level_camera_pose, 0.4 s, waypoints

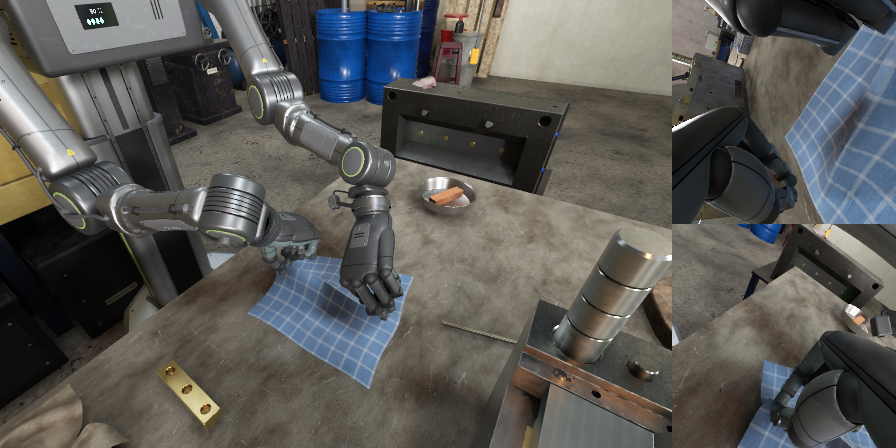R -111 461 478, -6 100 4, 51 0 86, 0, tips 19 49 146, 20 65 148, 8 53 75, -12 51 67, -26 50 61. L 72 464 373, 44 86 -25, 50 0 87, 0, tips 16 -45 147, 22 -60 149, 7 -52 84, -12 -48 74, -26 -48 66. Camera 515, -1 60 80, 100 2 0
R472615370494600504551500586000t500500500i500500500m500500500r500500500l500500500 L518616343544586475550500587000t500500500i500500500m500500500r500500500l500500500

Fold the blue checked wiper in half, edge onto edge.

Rt505535481i507465480 L519618346540589480546500589002t501505500i498488501m500500504r500500504l500500502
